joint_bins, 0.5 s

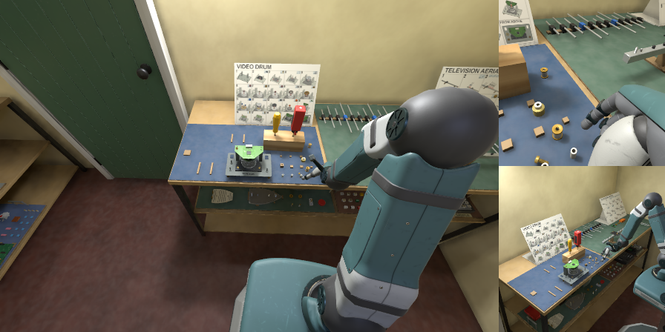R joints 3 24 137 -21 53, 526 14 52, 25 47 -85, 72 -67 -16, 50, tips 15 2 124, 15 91 125, 7 43 74. Torso joints 571. Base. Head 10 53. Camera 13 186 729, 59 11 -80, 18 -98 0

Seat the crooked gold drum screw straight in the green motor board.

125 125 113 167 98 133 128 128 128 128 128 128 128 128 128 128 128 128 128 128 128
